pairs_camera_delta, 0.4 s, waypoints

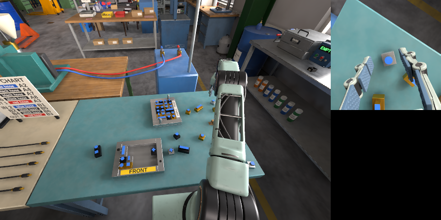R 367 -107 970, 14 54 83, 81 42 -41, 55. Base. Camera 702, 0 -69 -72

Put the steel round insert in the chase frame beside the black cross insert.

position x=-4 y=+26 z=+12 grip=-23 | base forward=+0 left=+0 turn_left=+0.0
